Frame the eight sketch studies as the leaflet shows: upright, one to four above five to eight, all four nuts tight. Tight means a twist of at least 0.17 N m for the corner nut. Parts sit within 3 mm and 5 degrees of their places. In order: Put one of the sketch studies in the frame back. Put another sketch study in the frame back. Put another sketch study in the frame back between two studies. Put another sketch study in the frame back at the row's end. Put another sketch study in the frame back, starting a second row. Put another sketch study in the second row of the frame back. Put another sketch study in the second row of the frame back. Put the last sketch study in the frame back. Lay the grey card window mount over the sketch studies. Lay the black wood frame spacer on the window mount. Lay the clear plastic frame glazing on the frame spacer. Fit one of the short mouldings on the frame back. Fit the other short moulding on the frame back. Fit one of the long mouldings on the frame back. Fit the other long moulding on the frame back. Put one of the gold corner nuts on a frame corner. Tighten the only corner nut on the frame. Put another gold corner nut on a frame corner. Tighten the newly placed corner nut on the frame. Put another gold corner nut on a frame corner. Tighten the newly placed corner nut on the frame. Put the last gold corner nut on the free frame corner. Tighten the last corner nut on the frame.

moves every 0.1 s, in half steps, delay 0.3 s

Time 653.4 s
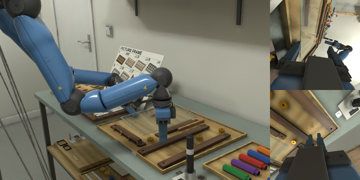C518 R519635513500600499499499400017e441594516 L496636601551536422519407470094e396586623

hold
hold
hold
L500500498
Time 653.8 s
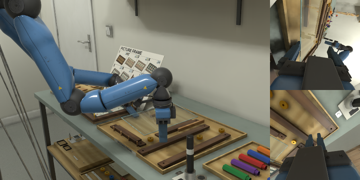C518 R519635513500600499499499400017e441594516 L497637600551536422519407470094e397585623

L500500496
L502502496
L502502496
L502502496
L502502496
L502502496
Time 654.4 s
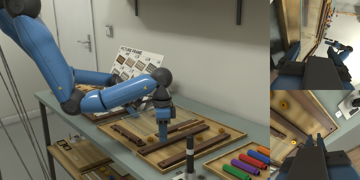C518 R519635513500600499499499400017e441594516 L497637599551536422519407470094e397585623

hold
hold
hold
hold
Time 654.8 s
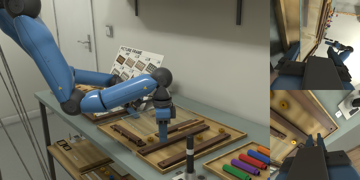C518 R519635513500600499499499400017e441594516 L498637598551536422519407470094e398585622

hold
hold
hold
hold
L500500500500500500490
L500498502
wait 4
L498498500500500500488
hold
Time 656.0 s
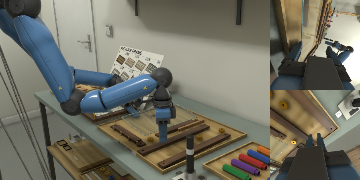C518 R519635513500600499499499400017e441594516 L498637599551536422519407470084e398585622

L498498500
hold
L500498500500500500488
hold
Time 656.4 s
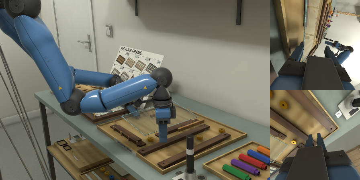C518 R519635513500600499499499400017e441594516 L497637599551536422519407470072e397585622

hold
hold
L500498500500500500487
hold
L498498500
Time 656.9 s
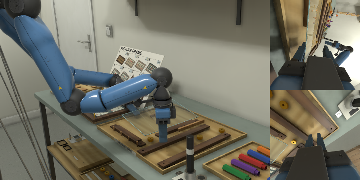C518 R519635513500600499499499400017e441594516 L497637599551536422519407470060e397585622

hold
L500500500500500500487
L500498500
hold
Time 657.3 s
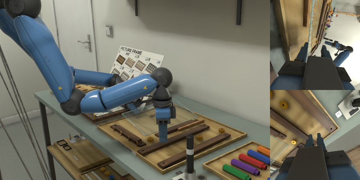C518 R519635513500600499499499400017e441594516 L497637599551536422519407470048e397585622

hold
L498500502500500500486
hold
L498498502
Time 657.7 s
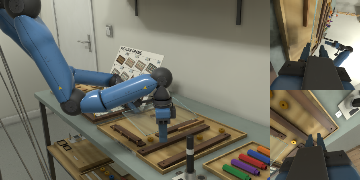C518 R519635513500600499499499400017e441594516 L497637599551536422519407470035e397585622

hold
L500498500
L500498500500500500489
hold
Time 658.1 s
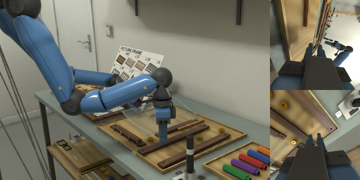C518 R519635513500600499499499400017e441594516 L497637599551536422519407470021e397585622

hold
L498498500
L498498500500502500491
hold
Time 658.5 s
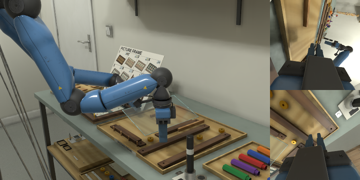C518 R519635513500600499499499400017e441594516 L497636599551536422519407470010e397585622

L500500500500500500500
hold
hold
L500494500502500502500
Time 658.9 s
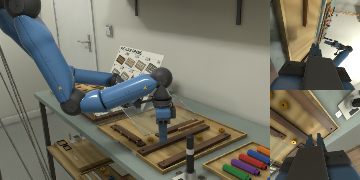C518 R519635513500600499499499400017e441594516 L497636599550536421519407470002e397585623

L500488500504500502500
L500480500504500502500
L500476502504500502500
L500474502504500502500
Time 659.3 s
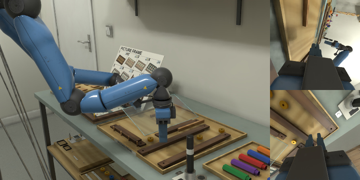C518 R519635513500600499499499400017e441594516 L497635599550537422520407469002e397585623

L498474502504500502500
L498476502504500502500
L500476502504500502500
L500480500
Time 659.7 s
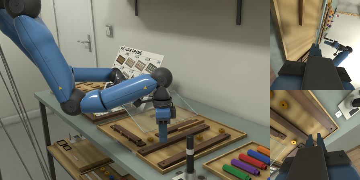C518 R519635513500600499499499400017e441594516 L497631600549541423522409466002e395587622

L500486498502500500500
hold
hold
L498498500
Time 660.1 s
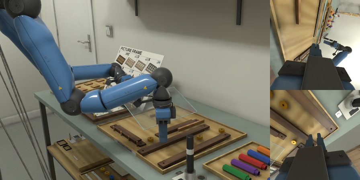C518 R519635513500600499499499400017e441594516 L497626600548544424524410463002e393588621

hold
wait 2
L487494491
L475488482502498500500
L462482473504498502500
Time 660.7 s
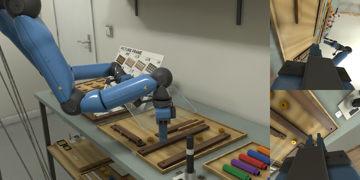C518 R519635513500600499499499400017e441594516 L497626600548545425524410463002e393588621

L453476463504498502500
L451474460504498502500
L451474464504498504500
L451476466504498504500
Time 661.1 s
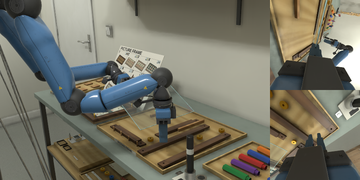C518 R519635514500600499499499400017e441594516 L492624596549547426526412461002e387592618

L453478465504498502500
L453480467504494502500
L456482475502488504500
L463484483502482504500
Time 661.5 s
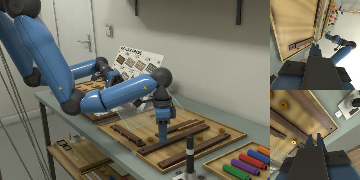C518 R519635513500600499499499400017e441594516 L481618588549551430530414458002e375596613

L469486490502478504500
L471490492502478504500
L473490492504478504500
L473490492504476504500
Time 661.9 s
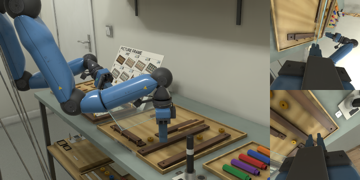C518 R519635513500600499499499400017e441594516 L472615583554555436536417459002e363599609

L473490492502476504500
L471490492502478504500
L469488492502478504500
L471488492504476504500
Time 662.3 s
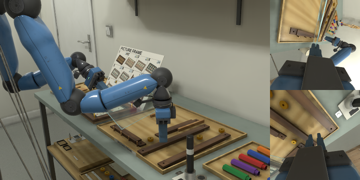C518 R519635513500600499499499400017e441594516 L465612581562559449547420464002e352600607

L473490494504476504500
L478490500502478502500
L482492507500478500500
L485494517500476500500
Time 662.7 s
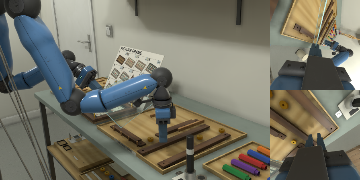C518 R519635513500600499499499400017e441594516 L459610580568563463556422472002e344600608

L486498523500474500500
L488498523500476500500
L488498523500476500500
L488500523500476500500
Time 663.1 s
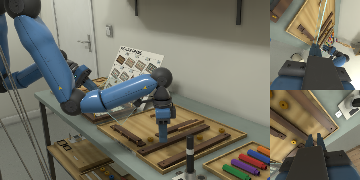C518 R519635513500600499499499400017e441594516 L455609581573564477562424482002e339599609

L488500525500476500500
L488498525500476500500
L488498525502476500500
L488498523502474500500
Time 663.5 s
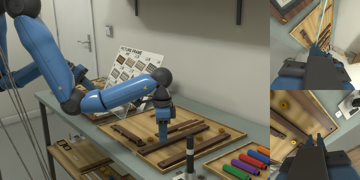C518 R519635513500600499499499400017e441594516 L452609587576565491565424495002e335599611

L488498523500474500500
L486500531500476500500
L487504541502476498500
L490508553504478496500
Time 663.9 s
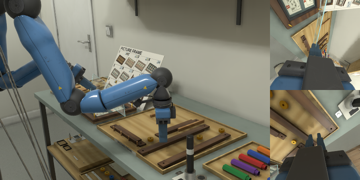C518 R519635513500600499499499400017e441594516 L449609592575565506565424507002e334599612

L490510561504478494500
L489510567504478494500
L489508569504478494500
L489508569504478494500
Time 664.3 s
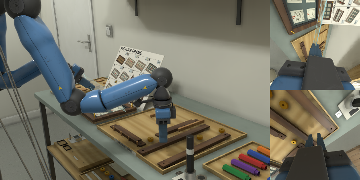C518 R519635513500600499499499400017e441594516 L447610601574564520562424519002e332598613

L489510565505478492500
L488520553507482489500
L487534537509488487500
L487546517511494483500
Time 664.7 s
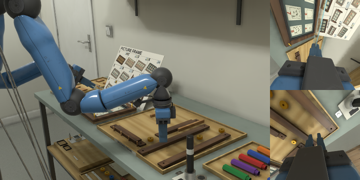C518 R519635513500600499499499400017e441594516 L445612617572561534554420528002e327597612

L490552501511498483500
L493542492509500485500
L496528494507500489500
L500514496
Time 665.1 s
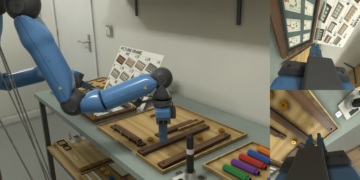C518 R519635513500600499499499400017e441594516 L443619625574551544543414528002e320595612

hold
hold
L498498500
L498498500502500500500
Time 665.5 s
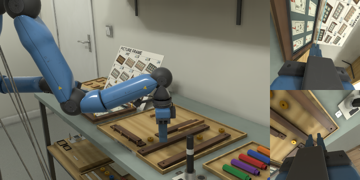C518 R519635513500600499499499400017e441594516 L442626624578543547536410523002e318594614

hold
L500500502
L502502504
L502502504502500502500
L502504504
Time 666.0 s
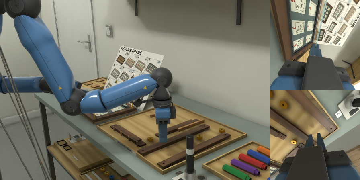C518 R519635513500600499499499400017e441594516 L442626624577543547536410523002e318594614

L502504504502500500500
L502502506504500500500
L502502504
L502502502
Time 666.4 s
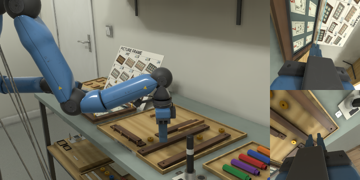C518 R519635513500600499499499400017e441594516 L442627625577543547537410523002e319594614

hold
hold
hold
hold
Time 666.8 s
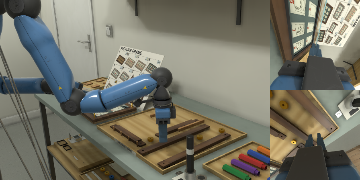C518 R519635513500600499499499400017e441594516 L443628626577543548537410522002e319595613

L502500498
hold
L502500498
L502500500
L502500500
L502502500
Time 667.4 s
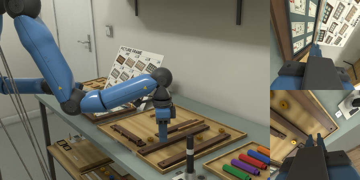C518 R519635513500600499499499400017e441594516 L443628626577543548537410522002e320595613

L500502500
L500502498
L500504498500500500500
hold
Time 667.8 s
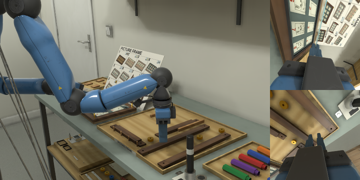C518 R519635513500600499499499400017e441594516 L444629625577543547537410522002e320595613

L500498500
L500498500
hold
hold
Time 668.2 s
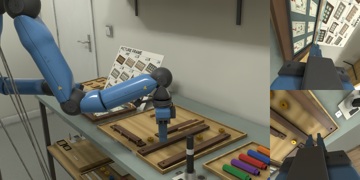C518 R519635513500600499499499400017e441594516 L444629625577542548536409522002e321595613

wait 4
L498500500
L498500502
L498502502
L498502502
